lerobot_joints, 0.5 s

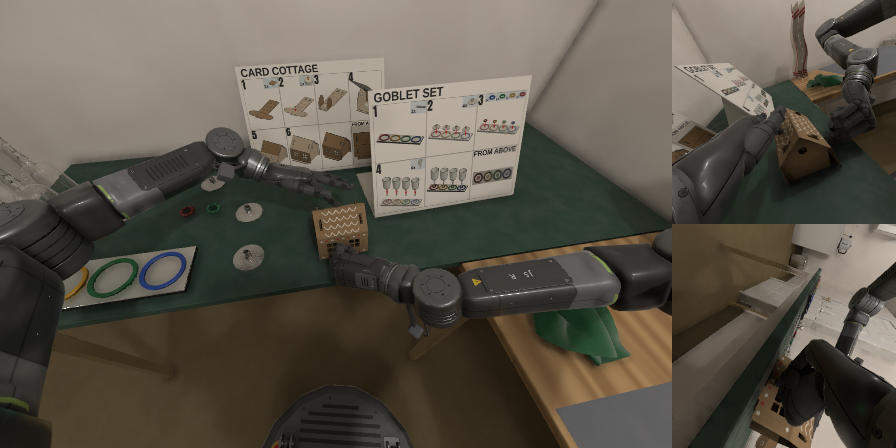R joints 92 41 -114 130 -15 -37 16, 454 3 25, 89 23 -40, -27 96 -5, 0, tips 22 44 80, 17 47 124, 6 43 74, -10 40 66, -22 39 60. L joints 90 41 -84 78 138 -60 -49, 533 83 74, -27 -39 -88, -28 91 -32, 12, tips 54 -101 79, 20 -104 125, 4 -151 105, -18 -144 98, -40 -122 87. Torso joints 177. Base. Head 3 40. Camera 163 5 474, 64 4 -77, 5 -100 -1
{"right_j1.pos": 91.8, "right_j2.pos": 41.5, "right_j3.pos": -114.2, "right_j4.pos": 129.7, "right_j5.pos": -14.7, "right_j6.pos": -36.7, "right_j7.pos": 15.7, "right_grip.pos": 0, "right_thumb_x.pos": 21.6, "right_thumb_y.pos": 44.3, "right_thumb_z.pos": 80.3, "right_index_x.pos": 17.4, "right_index_y.pos": 46.8, "right_index_z.pos": 124.2, "right_middle_x.pos": 6.1, "right_middle_y.pos": 43.5, "right_middle_z.pos": 74.2, "right_ring_x.pos": -9.9, "right_ring_y.pos": 40.0, "right_ring_z.pos": 65.8, "right_little_x.pos": -22.5, "right_little_y.pos": 38.6, "right_little_z.pos": 59.6, "left_j1.pos": 89.7, "left_j2.pos": 40.9, "left_j3.pos": -84.4, "left_j4.pos": 78.1, "left_j5.pos": 138.4, "left_j6.pos": -59.8, "left_j7.pos": -49.1, "left_grip.pos": 12, "left_thumb_x.pos": 53.9, "left_thumb_y.pos": -100.9, "left_thumb_z.pos": 79.3, "left_index_x.pos": 19.8, "left_index_y.pos": -104.4, "left_index_z.pos": 124.6, "left_middle_x.pos": 3.7, "left_middle_y.pos": -150.8, "left_middle_z.pos": 105.5, "left_ring_x.pos": -17.8, "left_ring_y.pos": -144.4, "left_ring_z.pos": 97.8, "left_little_x.pos": -39.5, "left_little_y.pos": -122.1, "left_little_z.pos": 86.6, "t1.pos": 177.3, "forward.pos": 0.0, "left.pos": 0.0, "turn_left.pos": 0.0, "pan.pos": 3.1, "tilt.pos": 40.1}

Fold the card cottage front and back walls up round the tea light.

{"right_j1.pos": 91.5, "right_j2.pos": 41.0, "right_j3.pos": -114.4, "right_j4.pos": 128.5, "right_j5.pos": -16.7, "right_j6.pos": -36.7, "right_j7.pos": 16.5, "right_grip.pos": 0, "right_thumb_x.pos": 22.3, "right_thumb_y.pos": 44.4, "right_thumb_z.pos": 80.8, "right_index_x.pos": 16.3, "right_index_y.pos": 51.6, "right_index_z.pos": 125.3, "right_middle_x.pos": 6.1, "right_middle_y.pos": 43.4, "right_middle_z.pos": 74.8, "right_ring_x.pos": -9.5, "right_ring_y.pos": 39.9, "right_ring_z.pos": 65.6, "right_little_x.pos": -22.3, "right_little_y.pos": 38.3, "right_little_z.pos": 59.5, "left_j1.pos": 89.7, "left_j2.pos": 40.6, "left_j3.pos": -84.6, "left_j4.pos": 78.1, "left_j5.pos": 138.1, "left_j6.pos": -60.1, "left_j7.pos": -49.2, "left_grip.pos": 13, "left_thumb_x.pos": 53.8, "left_thumb_y.pos": -100.9, "left_thumb_z.pos": 79.4, "left_index_x.pos": 26.1, "left_index_y.pos": -105.0, "left_index_z.pos": 124.6, "left_middle_x.pos": 3.7, "left_middle_y.pos": -153.7, "left_middle_z.pos": 101.4, "left_ring_x.pos": -18.0, "left_ring_y.pos": -144.4, "left_ring_z.pos": 97.6, "left_little_x.pos": -39.4, "left_little_y.pos": -122.9, "left_little_z.pos": 85.1, "t1.pos": 177.1, "forward.pos": -0.1, "left.pos": 0.2, "turn_left.pos": 0.0, "pan.pos": 3.1, "tilt.pos": 40.1}
